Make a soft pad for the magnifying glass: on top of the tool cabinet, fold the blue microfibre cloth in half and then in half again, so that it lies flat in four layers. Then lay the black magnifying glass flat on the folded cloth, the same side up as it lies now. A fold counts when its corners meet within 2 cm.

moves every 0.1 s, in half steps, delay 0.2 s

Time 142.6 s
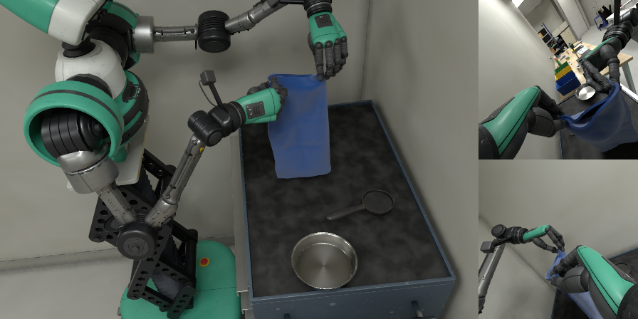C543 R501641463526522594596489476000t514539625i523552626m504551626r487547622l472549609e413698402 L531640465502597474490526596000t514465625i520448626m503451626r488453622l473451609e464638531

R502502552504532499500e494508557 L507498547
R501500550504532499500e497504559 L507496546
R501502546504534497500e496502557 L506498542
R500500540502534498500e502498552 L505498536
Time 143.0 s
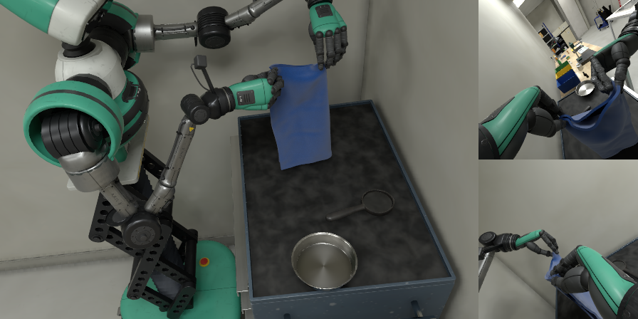C543 R502641473547519586588490454000t514539625i523552626m504551626r487547622l472549609e412700412 L533639475502597474489526596000t514465625i520448626m503451626r488453622l473451609e464637536

R497502535502534500500e508496543 L502498528
R496502529500532500500e515494536 L499498522
R498502525500532498500e521492531 L499500518
R497502523500532498500e526490528 L500502516
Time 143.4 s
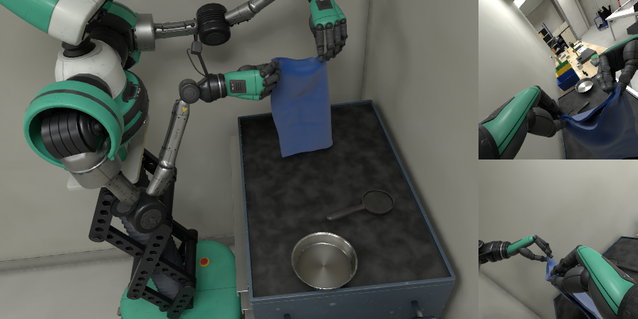C543 R503641482567517573575491434000t514540625i523552626m504551626r487547622l472549609e412700423 L534639483502597474489526596000t514465625i520448626m503451626r488453622l473451609e463637539

R497502519500526500500e526488523 L500502512
R498502514500518500500e521490517 L499500508
R499500506500510500500e512494510 L499498504
Re505498505
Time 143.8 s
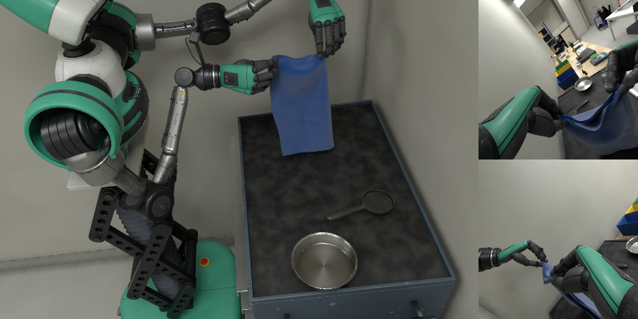C543 R502642486581516557558490419000t514540625i523552626m504552627r487547622l472549609e417698429 L534639487502597474489526596000t514465625i520448626m503451626r488453622l473451609e463637541

hold
R500500500
hold
hold
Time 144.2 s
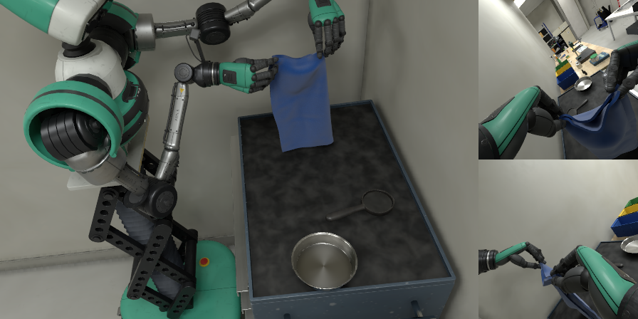C543 R502642486583516553555490417000t514540625i523552626m504552627r487547622l472549609e418697430 L534639487502597474489526596000t514465625i520448626m503451626r488453622l473451609e463637541

hold
hold
hold
hold
